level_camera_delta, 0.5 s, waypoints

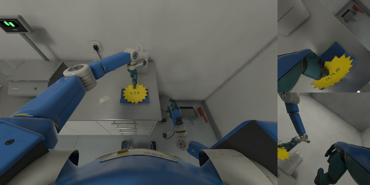R 187 510 276, -17 26 95, -5 -97 25, 28, tips 16 17 106, 16 77 108, 6 44 74. L -31 536 421, 0 57 -82, 0 -82 -57, 0, tips 15 -40 124, 20 -51 125, 4 -52 126. Base. Head 0 55. Camera 1530, 0 82 57, 100 0 0

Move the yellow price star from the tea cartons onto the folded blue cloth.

R500500500500500500501t500500500i500500500m500500500 L497536506498500500501t501491497i499507497m500504498 B500500500
